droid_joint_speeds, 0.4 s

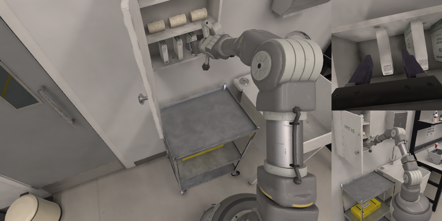R joints 69 42 17 82 -51 -7 36, 471 -628 494, 63 -63 -45, 70 71 0, 64. Torso joints 352. Camera 188 97 997, 36 -50 -79, -88 -45 -12

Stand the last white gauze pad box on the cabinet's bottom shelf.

[-0.11, -0.41, -0.33, 0.72, 0.29, -0.40, -0.20, 0.32, 0.000]
